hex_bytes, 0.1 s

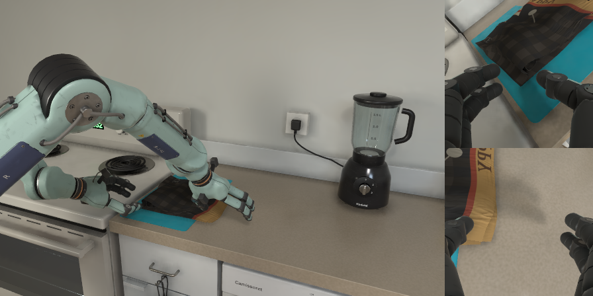R 16 513 948, 36 78 51, 89 -13 -44, 129, tips 0 -77 177, 15 75 178, -15 75 178. L -286 518 1021, 62 47 63, 53 35 -77, 49, tips 0 36 176, 15 -35 178, -15 -36 178. Camera 569, 0 32 95, 100 -1 0

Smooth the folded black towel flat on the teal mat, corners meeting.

7D17FE82E8008008002768008008008008008008008008007FC810804800800800ACA800800800800800800800800800
